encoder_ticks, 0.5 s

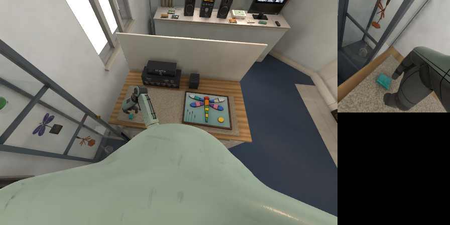R joints -28 19 86 35 -93 -68, 483 351 64, 0 -1 -100, -20 98 -1, 24, tips 19 26 148, 20 86 150, 8 53 89, -13 48 80. Torso joints 685. Camera 94 9 866, 47 5 -88, 12 -99 0
1731,2260,3025,2444,995,1272,24,19,26,148,20,86,150,8,53,89,-13,48,80,685

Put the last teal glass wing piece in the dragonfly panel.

1711,2252,3017,2444,1024,1278,24,19,27,148,19,86,150,8,53,89,-13,48,79,685
